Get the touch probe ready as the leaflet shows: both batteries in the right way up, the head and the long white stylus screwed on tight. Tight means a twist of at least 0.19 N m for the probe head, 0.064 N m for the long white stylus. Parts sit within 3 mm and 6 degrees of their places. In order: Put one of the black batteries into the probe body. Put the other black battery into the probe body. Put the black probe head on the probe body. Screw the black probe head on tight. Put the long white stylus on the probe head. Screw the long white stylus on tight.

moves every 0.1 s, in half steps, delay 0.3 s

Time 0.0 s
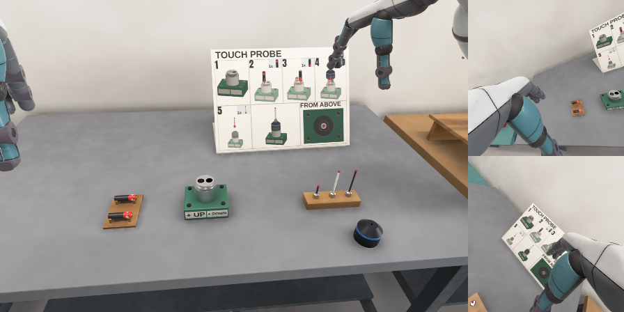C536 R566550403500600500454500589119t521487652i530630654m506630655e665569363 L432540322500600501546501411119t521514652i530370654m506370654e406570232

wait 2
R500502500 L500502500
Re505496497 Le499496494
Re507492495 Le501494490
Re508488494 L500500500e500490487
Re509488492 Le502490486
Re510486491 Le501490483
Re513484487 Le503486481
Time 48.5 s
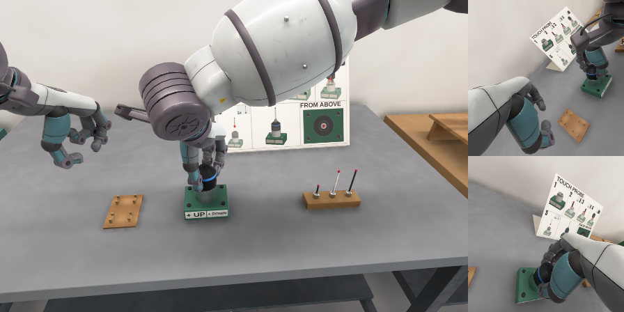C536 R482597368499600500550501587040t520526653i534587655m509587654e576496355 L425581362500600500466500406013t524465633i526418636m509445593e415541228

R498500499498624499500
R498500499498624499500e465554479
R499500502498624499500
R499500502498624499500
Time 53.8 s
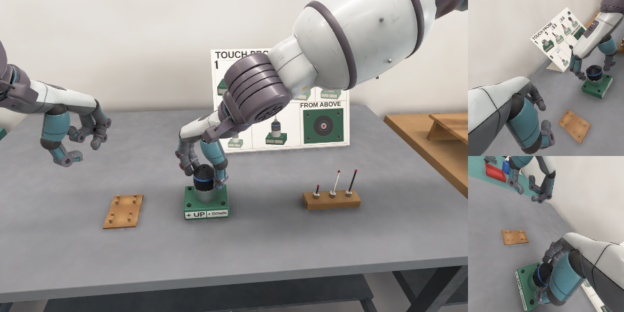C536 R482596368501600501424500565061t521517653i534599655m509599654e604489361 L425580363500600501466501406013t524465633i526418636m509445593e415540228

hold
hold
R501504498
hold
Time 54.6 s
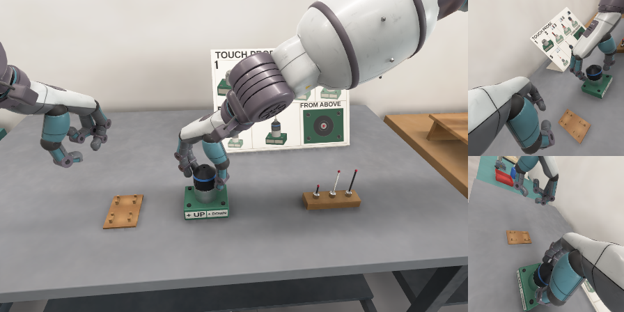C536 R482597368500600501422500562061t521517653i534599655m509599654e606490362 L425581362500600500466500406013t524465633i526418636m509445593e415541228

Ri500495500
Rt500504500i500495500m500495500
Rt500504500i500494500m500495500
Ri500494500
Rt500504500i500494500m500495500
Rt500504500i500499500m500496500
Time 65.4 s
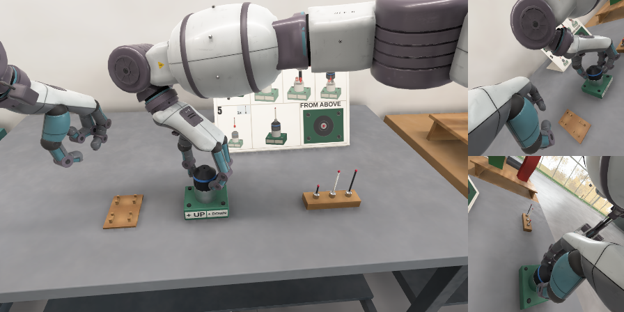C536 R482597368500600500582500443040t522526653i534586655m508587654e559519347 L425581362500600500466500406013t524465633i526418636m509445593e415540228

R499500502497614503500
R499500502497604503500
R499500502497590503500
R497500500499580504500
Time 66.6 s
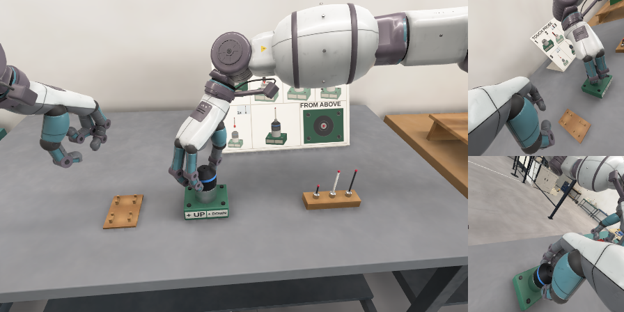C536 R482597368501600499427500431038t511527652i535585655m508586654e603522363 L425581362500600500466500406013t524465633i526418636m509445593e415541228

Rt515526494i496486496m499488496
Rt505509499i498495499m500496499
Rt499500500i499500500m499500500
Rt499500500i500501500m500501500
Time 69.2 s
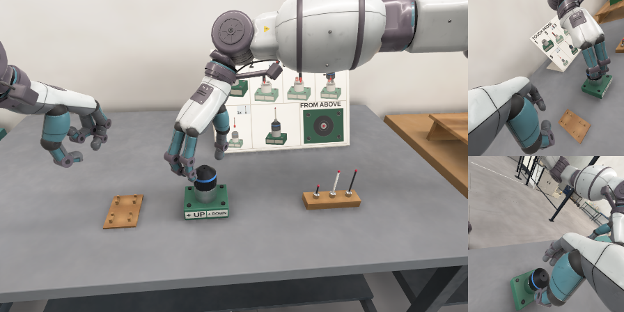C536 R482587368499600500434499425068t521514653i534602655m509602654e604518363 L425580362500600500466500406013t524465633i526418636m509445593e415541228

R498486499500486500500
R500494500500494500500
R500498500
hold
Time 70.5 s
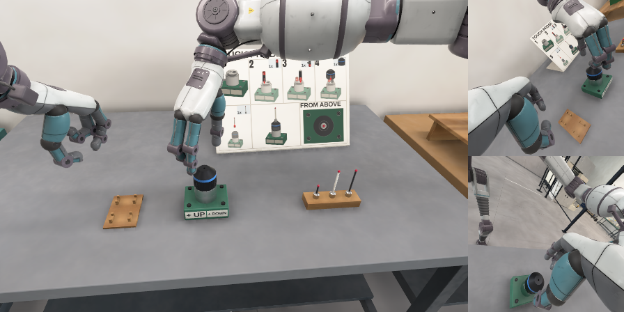C536 R482581368499600500452500412075t521502654i529616656m507578640e597516362 L425581362500600500466500406013t524465633i526418636m509445593e415541228

Rm500500497
R502500501500496500500t500505501i499498500
R510500501500486500500t500509501i499495501m500500499
R520502501500470500500t499511501i499492501
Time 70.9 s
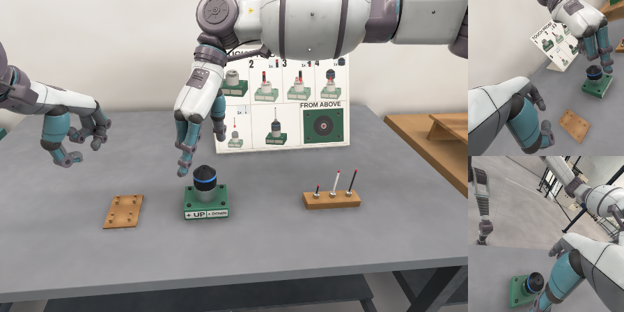C536 R482581368499600500452500412084t522487652i522629653m508554594e597516362 L425581362500600500466500406013t524465633i526418636m509445593e415541228

R537504502500448500500t500511500i500493500
R550506505498428499500t500511500i500494499
R565506507500408497500t500511500i500495498
R571504505500396497500t500510499i500494499
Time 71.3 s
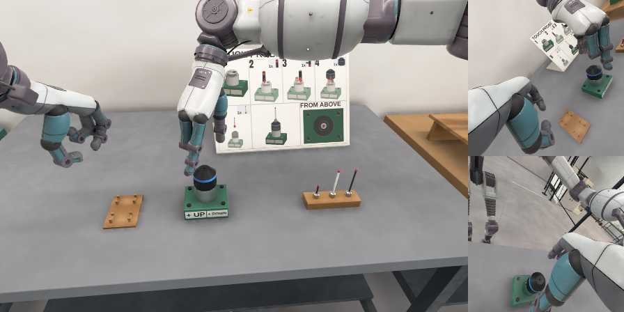C536 R484581368499600500461500408071t522495653i521619656m508554593e596516362 L425581362500600500466500406013t524465633i526418636m509445593e415541228

R577504504500390497500t500510495i500493500e474464494
R579504506501390496500t501511487i500491496e480418493
R579502506501388496500t502511482i501490490e483378489
R579502506501388493500i502490485e495378488
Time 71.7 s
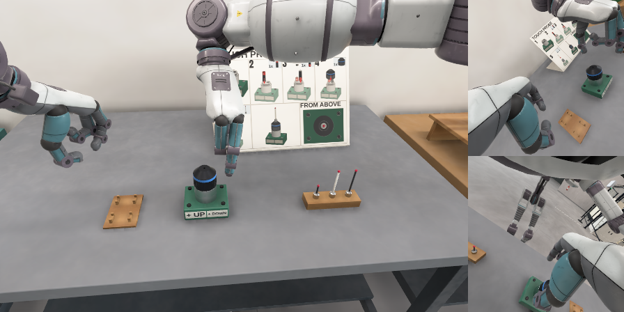C536 R496582369498600499520499402054t522509653i521611655m508554593e591517361 L425581362500600500466500406013t524465633i526418636m509445593e415541228

R580506507501390493500t501506492i502491485e510392488
R580508507502390494500t500507497i502491490e534418494
R580500510501390496500t500510499i502491496e558430499
R583508507501390496500t500506500i501490499e576446503
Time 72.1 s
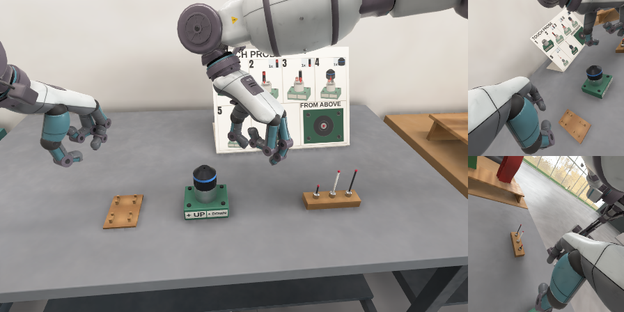C536 R512583370500600498583499445033t524523636i523597645m508554593e589497359 L425580362500600500466501406013t524465633i526418636m509445593e415541228

R584510505501390496500t501505500i501495500e600464508
R579500506501388498500t500501500i500496500e620466506
R580506504501390498500i500498500e632472501
R578508503503392500500t500501500e644472493
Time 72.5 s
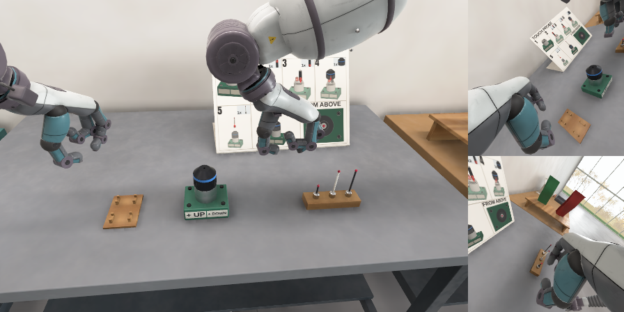C536 R529585371503600500598497519018t524532634i525586635m508554593e600484359 L425581362501600500466500406013t524465633i526418636m509445593e415542228

R573504503504400501500t500499499i500498499e653476485
R567504501502408501500t501503498i501495498m500500497e659492478
R561512499502418501500t500499500i500499500m500500499e666540479
R551514501502432501500t500501501i500502501m500500501e668576479
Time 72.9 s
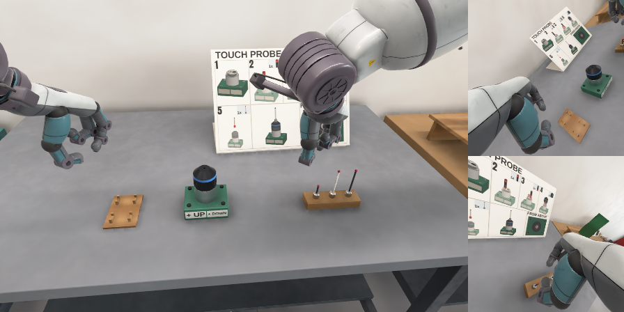C536 R544586373503600503557496582014t524533634i526582635m508554593e626478359 L425581362501600500466500406013t524465633i526418636m509445593e415542228

R536524501500454503500t500500501m500500502e628588484
R520532501500474503500e579576490 Le502502501
R507528501500488503500e535544495
R500518500e514522499 Le501496498
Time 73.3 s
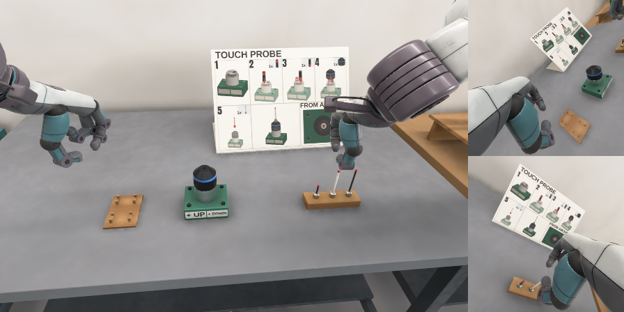C536 R556588373502600505502495600013t524534633i526580635m508554592e657483355 L425580362500600501466501406013t524465633i526418636m509445593e415541228

R498510499
hold
hold
hold
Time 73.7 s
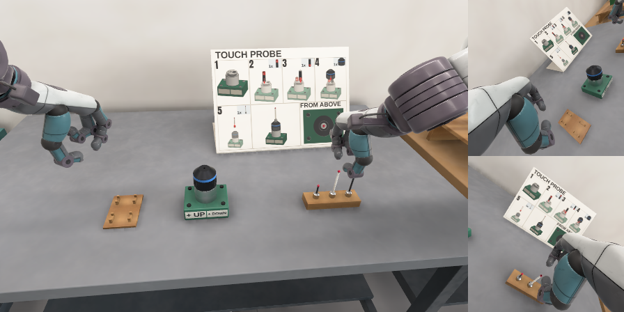C536 R559594373500600505490495599013t524535633i526582635m508554593e667494354 L425582362500600500466500406013t524465633i526418636m509445593e415542228

hold
hold
R498512499e503522503
R500526500e505542504
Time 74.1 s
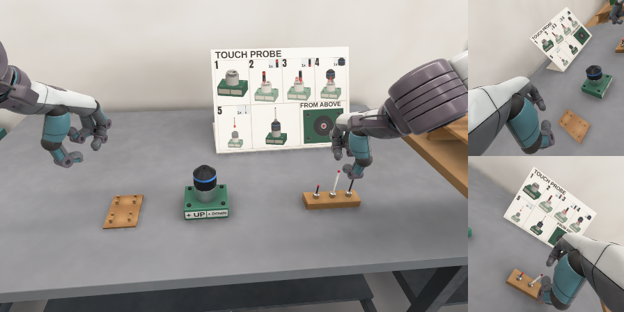C536 R559593373500600505490495599013t524535633i526582635m508554593e667494354 L425580362500600500466500406013t524465633i526418636m509445593e415541228

R503548500e498548506
R502558501
R501566498
R500562497
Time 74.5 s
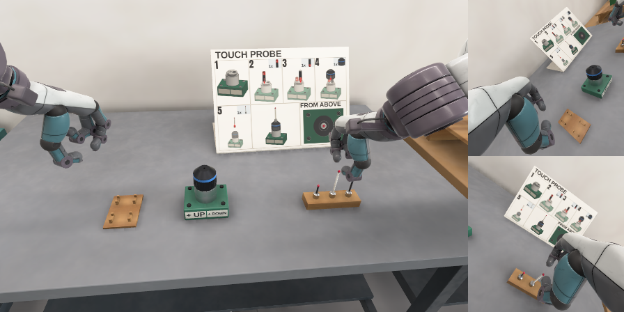C536 R559596373500600505490495599013t524535633i526582635m508554593e667498355 L425581362500600500466500406013t524465633i526418636m509445593e415541228

R498550499
R500540500
R497530500
R497526500e486508507
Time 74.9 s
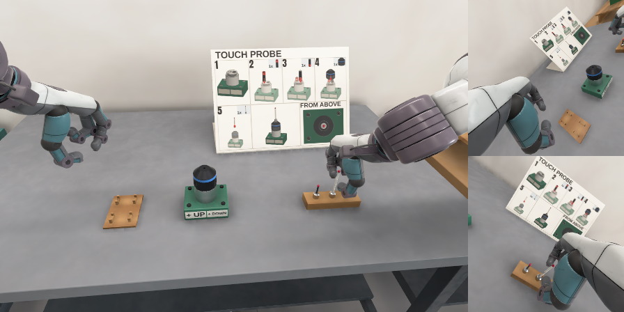C536 R559608373500600505490495599013t524535633i526582635m508554593e665505356 L425581362500600500466500406013t524465633i526418636m509445593e415541228

R497518500
R499512502
R499502502
hold
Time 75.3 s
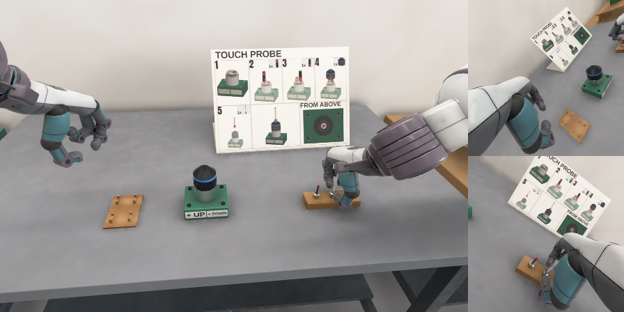C536 R558615373500600505490495599013t524535633i526582635m508554593e663509357 L425580362500600500466500406013t524465633i526418636m509445593e415541228

hold
hold
Rt500502500i500498500
Rt500505500i500495500
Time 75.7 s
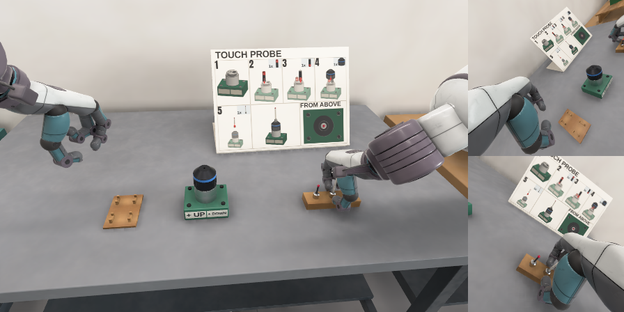C536 R558617373500600505490495599013t524535633i526582635m508554593e662509358 L425581362500600500466500406013t524465633i526418636m509445593e415541228

Ri500495500
Ri501495500
Ri501495500
Ri501495500
Rt500502500i501495500
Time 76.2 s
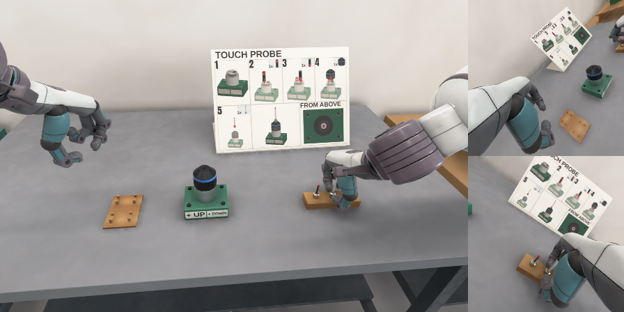C536 R558617373500600505490495599007t524539633i526578636m508554593e662509358 L425581362500600500466500406013t524465633i526418636m509445593e415541228

Rt500503500i500495500
Rt500499500i500499500
R500500500t500501498i500498498m500500498
R500498500t500503498i500497498m500499496
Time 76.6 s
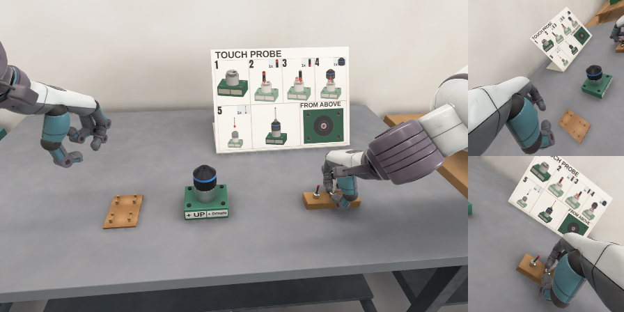C536 R558617373500600505490495599003t524540633i527573636m508554593e662509358 L425581362500600500466500406013t524465633i526418636m509445593e415541228

R500494500t500505498i500496498
R500486500m500500496
R500480500m500500496
R500476500t501503499m500500496
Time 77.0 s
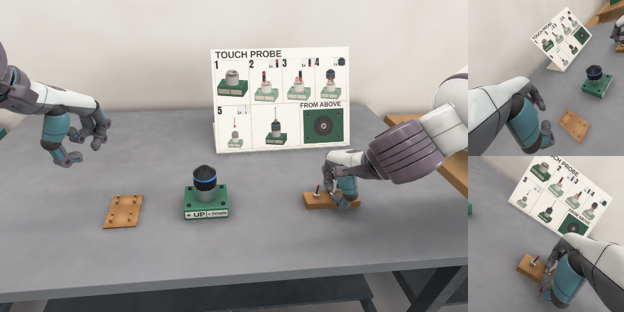C536 R558617373500600505490495599002t524540633i527571635m509554591e662509358 L425581362500600500466500406013t524465633i526418636m509445593e415542228

R501466498m500500496
R500454500
R500436500m500500497
R500428500m500501497e515460489
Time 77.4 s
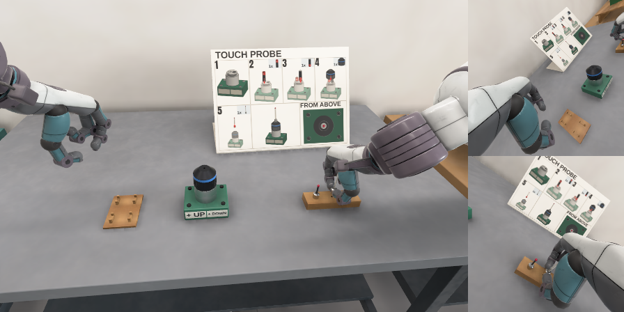C536 R558613373500600505490495599001t524541633i527571635m509554586e663508357 L425581362500600500466500406013t524465633i526418636m509445593e415541228

R500428500
R499438502
R501462498
R499472502
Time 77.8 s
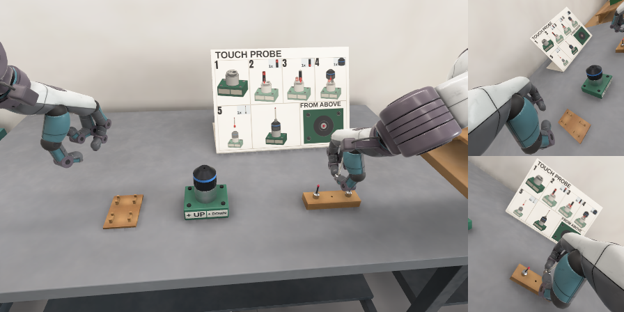C536 R558601373500600505490495599001t524541633i527571635m509554582e667502355 L425581362500600500466500406013t524465633i526418636m509445593e415541228

R499486502
hold
hold
R486500498500496500500t500504499i501496498
